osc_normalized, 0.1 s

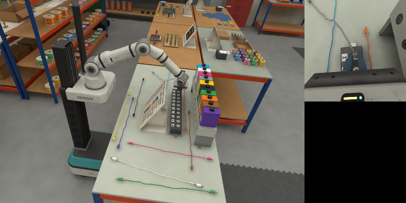R 720 172 94, -1 58 -82, 100 1 0, 13. Base. Camera 599 -1275 1066, -5 78 -62, 99 12 7

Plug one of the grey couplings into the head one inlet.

[0.000, 0.000, 0.000, 0.000, 0.000, 0.000, 0.99, 0.000, 0.000, 0.000]
